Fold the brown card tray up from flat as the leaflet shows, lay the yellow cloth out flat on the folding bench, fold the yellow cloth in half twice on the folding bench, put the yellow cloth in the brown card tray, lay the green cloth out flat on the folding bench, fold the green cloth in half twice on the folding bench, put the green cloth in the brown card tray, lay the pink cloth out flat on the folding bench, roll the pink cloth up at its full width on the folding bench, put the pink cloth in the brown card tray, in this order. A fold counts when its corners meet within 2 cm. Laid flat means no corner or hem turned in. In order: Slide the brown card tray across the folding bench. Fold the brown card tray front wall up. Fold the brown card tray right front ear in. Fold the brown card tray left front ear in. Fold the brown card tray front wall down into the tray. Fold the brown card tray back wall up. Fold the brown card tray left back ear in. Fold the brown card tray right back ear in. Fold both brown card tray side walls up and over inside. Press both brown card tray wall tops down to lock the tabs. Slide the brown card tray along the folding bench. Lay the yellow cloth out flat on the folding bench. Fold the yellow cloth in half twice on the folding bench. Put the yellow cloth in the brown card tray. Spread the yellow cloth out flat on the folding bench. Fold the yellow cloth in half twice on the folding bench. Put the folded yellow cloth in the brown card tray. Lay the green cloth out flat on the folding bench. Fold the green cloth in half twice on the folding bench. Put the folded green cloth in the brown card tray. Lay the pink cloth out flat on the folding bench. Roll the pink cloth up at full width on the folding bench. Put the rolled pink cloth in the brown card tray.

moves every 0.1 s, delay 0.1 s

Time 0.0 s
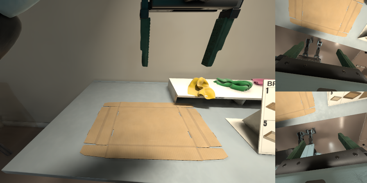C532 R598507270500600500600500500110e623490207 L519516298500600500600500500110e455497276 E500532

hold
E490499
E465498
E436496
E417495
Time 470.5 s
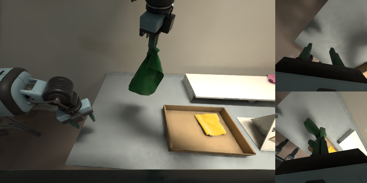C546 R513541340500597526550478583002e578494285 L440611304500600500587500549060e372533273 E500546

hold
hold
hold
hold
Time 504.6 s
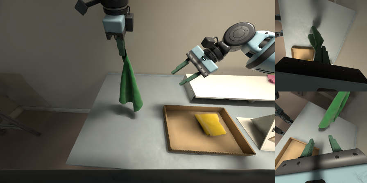C546 R541568334429571494457464583050e626537276 L486543341500598520509480598002e425490282 E500546

R496514496490504511500
R496514497490504510500
R496514497491504510500
R496514498491504510500
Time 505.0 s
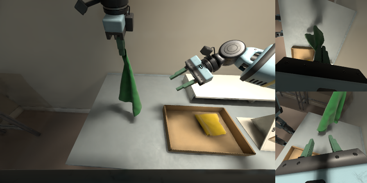C546 R540574333418557490468471590050e628544274 L486542341500598520509480598002e425490282 E500546

R497513498491504510500
R497513498491504510500
R497514497491504510500
R496514498490504511500e501525496
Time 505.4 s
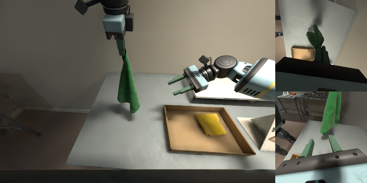C546 R538580331410542488478480595050e629551273 L486542341500598520509480598002e425490282 E500546

R496514499490504511500e499528496
R497514498491504510500e499527495
R497512498491504510500e499525493
R497515497490504510500e498527493
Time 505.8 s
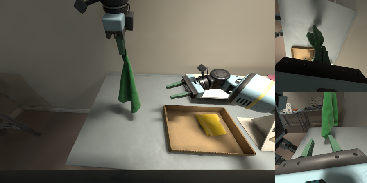C546 R537586330404526489486491599050e629562271 L486542340500598520509480598002e425490282 E500546

R497512499492504510500e497523493
R499508499495503506500e498515495
R500502500
hold
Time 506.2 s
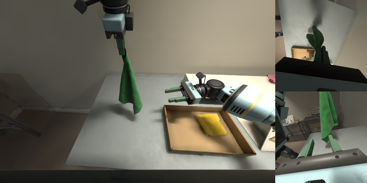C546 R536590330401513492492500600050e628571268 L486542340500598520509480598002e425490282 E500546

R499500500
hold
hold
hold
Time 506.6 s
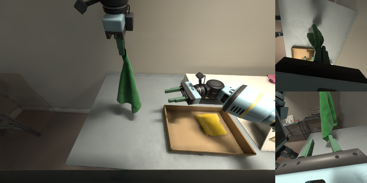C546 R536590330401514492492500600050e628572268 L486542340500598520509480598002e425490282 E500546

hold
hold
hold
hold
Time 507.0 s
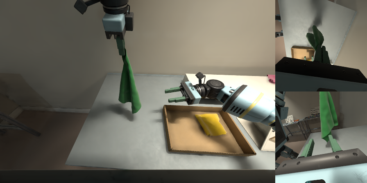C546 R536590330401514492492500600050e628572268 L486542340500598520509480598002e425490282 E500546

hold
hold
hold
hold
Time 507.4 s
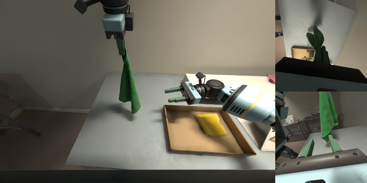C546 R536590330401514492492500600050e628572268 L486542340500598520509480598002e425490282 E500546

hold
hold
hold
hold
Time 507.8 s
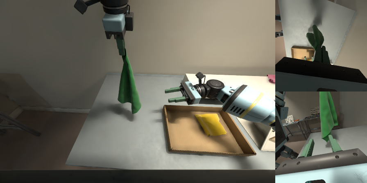C546 R536590330401514492492500600050e628572268 L486542340500598520509480598002e425490282 E500546

hold
hold
R497500501 L500500500500507501500
R494501501 L500499500500514503500
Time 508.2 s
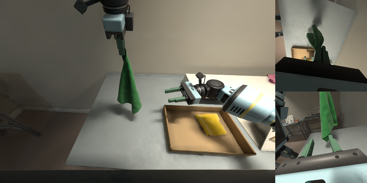C546 R536590330401514492492500600050e628572268 L486542340500598520510480597002e425490282 E500546

R493502502500501500500e496508501 L500499500500516503500
R493502502e496510500 L501499500500515503500
R493503502e496508501 L500499500500515503500
R494503502500501500500e496507501 L500498501500516503500
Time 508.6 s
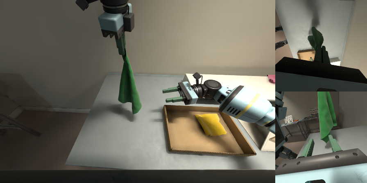C546 R533591331401514493492500600050e626574269 L486542340500598520534481592002e424491283 E500546

R494503503e496507500 L499498501500516503500
R494502503500501500500e496506501 L500499500500516503500
R494502503500501500500e496506501 L500500500500515503500
R493503502e495507501 L500500499500515504500
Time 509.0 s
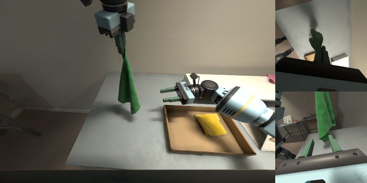C546 R530592332401514494494500600050e624577269 L486541340500598520556483581002e424493284 E500546

R494503503500501500500e495507501 L500499499500516504500
R494503503500502500500e496507501 L500499500500516503500
R494503502e496507501 L500499500500515503500
R494502502e495507501 L500499500500515503500
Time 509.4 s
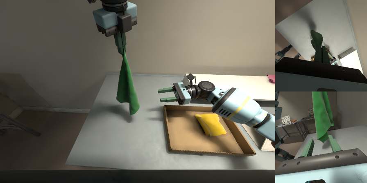C546 R527594333401514496496500600050e622580270 L486541340500598520575486565002e423494285 E500546

R493502502500501500500e494507501 L500499500500516503500
R493502502e495507501 L500500500500516503500
R493502502500501500500 L500499500500515503500
R493503502 L500499500500515504500
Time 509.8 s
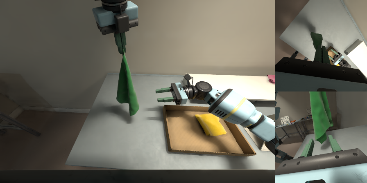C546 R524595334401514497497500600050e620583270 L486540340500598520589490545002e422495285 E500546

R493502502500501500500 L500499500500516504500
R494502503 L500500500500516503500
R494502503500501500500 L500499500500515503500
R493502503 L500499500500515503500
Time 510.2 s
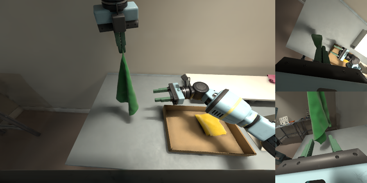C546 R521595335401514498498500600050e618585271 L486540340500598520597495522002e422496287 E500546

R493503502500501500500 L500499500500516503500
R494503502 L500499500500515503500
R496502501500501500500 L500500500500508502500
L500500500500502501500
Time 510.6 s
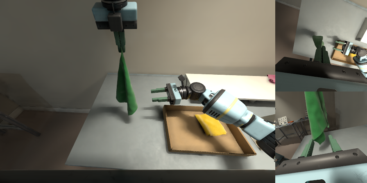C546 R518597336401514499499500600050e616586272 L486540340500598520600500501002e422498287 E500546

hold
hold
hold
hold
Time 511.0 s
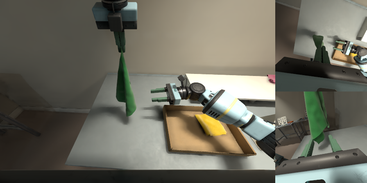C546 R518597336401514500500500600050e616586272 L486540340500598520600500500002e422498288 E500546

hold
hold
hold
hold
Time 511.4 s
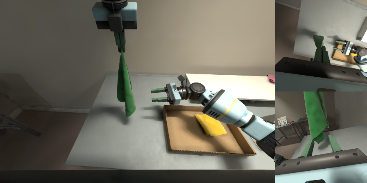C546 R518597336401514500500500600050e616586272 L486540340500598520600500500002e422498288 E500546

hold
hold
hold
hold
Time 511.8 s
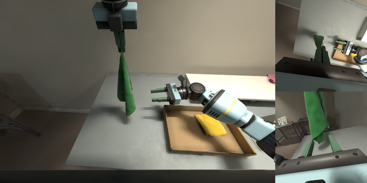C546 R518597336401514500500500600050e616586272 L486540340500598520600500500002e422498288 E500546

hold
hold
hold
hold
hold
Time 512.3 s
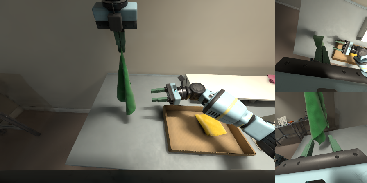C546 R518597336401514500500500600050e616586272 L486540340500598520600500500002e422498288 E500546

hold
hold
hold
hold
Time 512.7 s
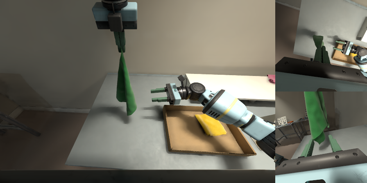C546 R518597336401514500500500600050e616586272 L486540340500598520600500500002e422498288 E500546

hold
hold
hold
hold
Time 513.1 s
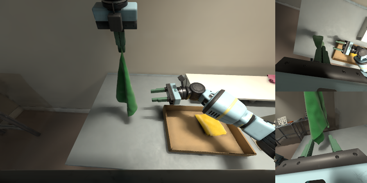C546 R518597336401514500500500600050e616586272 L486540340500598520600500500002e422498288 E500546

hold
R500499502500498500500 L500500499499506499500e497499499
R500499504500496500500 L500500498499511499500
R499499504500495500500 L500500498499512498500
R499500503500495500500 L500501499498512498500
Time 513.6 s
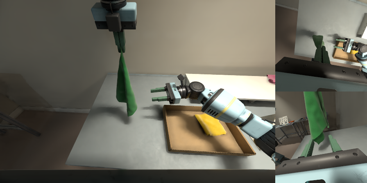C546 R518597337401514497497500600050e615586274 L486540340502598520600499492002e421498288 E500546

R499499504500496500500 L500500499498513498500
R499500504500496500500 L500500499498512499500
R499500503500495500500 L501500498499512499500
R500500503500495500500 L501500498499512498500
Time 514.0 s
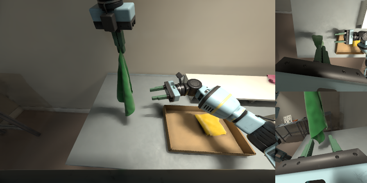C546 R518597339401514490490500600050e611586278 L486540339508598516596496473002e418501289 E500546

R500501503500496500500 L500500498498512498500
R499500504500496500500 L500500498498512498500
R499500504500496500500 L500500498498512499500
R499500504500495500500 L500500498498512499500
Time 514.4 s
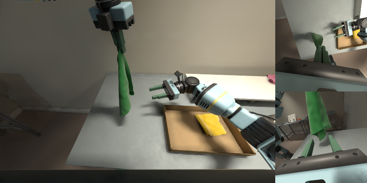C546 R518597340402513483483500599050e607585281 L486540338514598512589493456002e416503290 E500546

R499501504500495500500 L500500498499513498500
R499500504500496500500 L499500499499512498500
R499500504500496500500 L499500498498512499500e500502501
R499500504500496500500 L500500498498512499500
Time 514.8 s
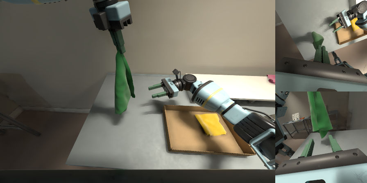C546 R517597342404513477476500597050e602584285 L486540337518598506579490440002e415506291 E500546

R499500503500495500500 L501500497499512498500
R499499503500496500500 L500500497499511498500
R499500502500498499500 L499500499499507499500
L500500500
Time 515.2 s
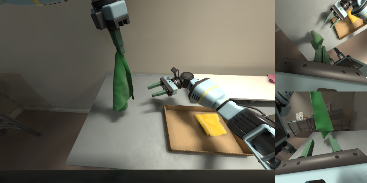C546 R517597343405513470470500595050e598583288 L486540336520598501567487427002e415507292 E500546

hold
hold
hold
hold
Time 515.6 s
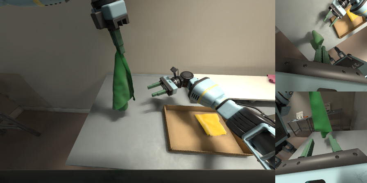C546 R517597344406514470469500595050e597582289 L486540336521598500565486426002e415508292 E500546

hold
hold
hold
hold
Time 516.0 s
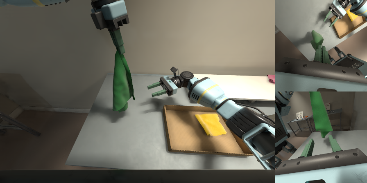C546 R517597344406514470469500595050e597582289 L486540336521598500566486426002e415507292 E500546

hold
hold
hold
hold
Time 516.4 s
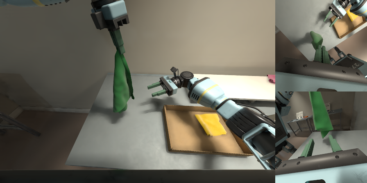C546 R517597344406514470469500595050e597582289 L486540336521598500566486426002e415507292 E500546

hold
hold
hold
hold
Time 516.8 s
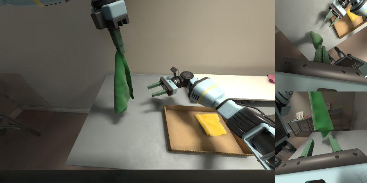C546 R517597344406514470470500595050e597582289 L486540336521598500566486426002e415507292 E500546

R499500498500504501500 L500500500499495500500
R497501495500508501503 L500500500499490500500
R497501494500510501500e517513482 L500499499499489500500
R497500494500510501495 L500499500498488500500
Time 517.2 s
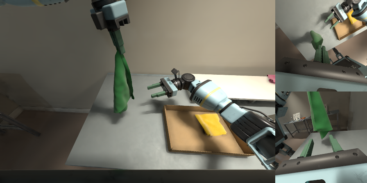C546 R516597342404513477477500597053e601584286 L486540336521598501572485433002e415507292 E500546

R497501494500510500500 L500500501498488500500
R496501495500510500500 L500500501499488500500
R496502494500511501500 L500500500499488501500
R497501494500511501500 L500500500498488501500
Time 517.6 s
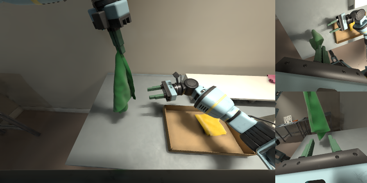C546 R514597340401513493493500600048e608588278 L486540336520598502584484448002e415506291 E500546

R497501495500510501500 L500500500498488500500
R497501495500510501503 L500500500499488500500e500494496
R496501494500510501500 L499500500499488500500e500493496
R497501494500510500495 L500499499498488500500
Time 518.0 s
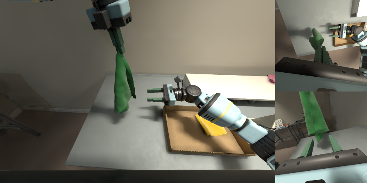C546 R513597337401511509509500600051e613590271 L486539336519598504592484464002e415504290 E500546

R497500494500510500500 L500499500498488500500
R497503494500510501495 L500502501498488501500
R497501495500510501500 L500500500499488500500
R497501494500509501500 L500499500499489500500
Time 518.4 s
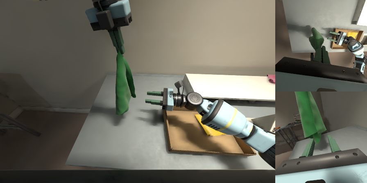C546 R511598335404510524524500597045e618591266 L486540336518598504597483483002e416503289 E500546

R499500496500506500500 L499499500499493500500
L500500500
R500500501
hold
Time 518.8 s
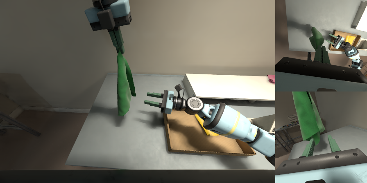C546 R511598334406510531531500595045e620590264 L486539336518598505598483491002e416502289 E500546

hold
hold
hold
hold
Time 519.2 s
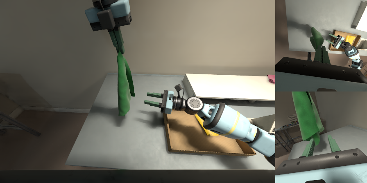C546 R511598334406510531531500595045e620590264 L486540336518598505598483491002e416502289 E500546

hold
hold
hold
hold
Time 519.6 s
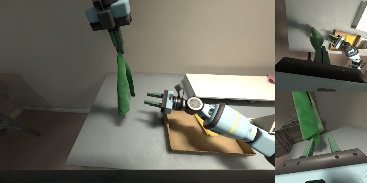C546 R511598334406510531531500595045e620590264 L486540336518598505598483491002e416502289 E500546

hold
hold
hold
hold
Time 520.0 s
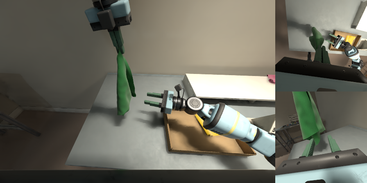C546 R511598334405510531531500595045e620590264 L486540336518598505598483491002e416502289 E500546

hold
hold
hold
hold
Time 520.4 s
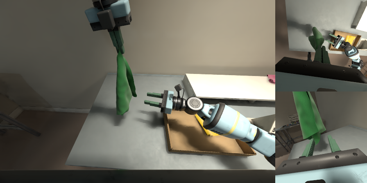C546 R511598334405510531531500595045e620590264 L486540336518598505598483491002e416502289 E500546

hold
hold
hold
hold
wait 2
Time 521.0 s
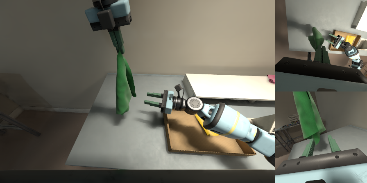C546 R511598334405510531531500595045e620590264 L486540336518598505598483491002e416502289 E500546

hold
hold
hold
hold
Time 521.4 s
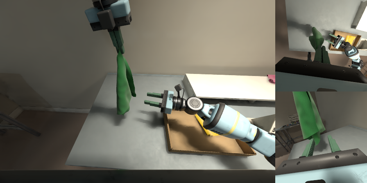C546 R511598334405510531531500595045e620590264 L486540336518598505598483491002e416502289 E500546

hold
hold
hold
hold
